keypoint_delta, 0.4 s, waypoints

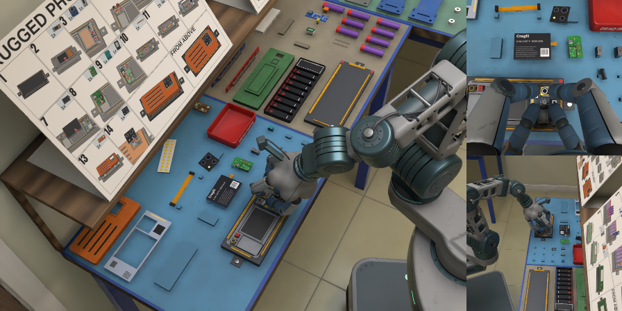R 5 1005 627, -44 87 24, 88 36 32, 25, tips 0 -22 158, 21 0 158, 0 21 158, -21 0 158. Base. Camera 1061, -6 81 58, 100 8 0

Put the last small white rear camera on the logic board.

R500492500487495496514505506t500494500i508500500m500508500r492500500
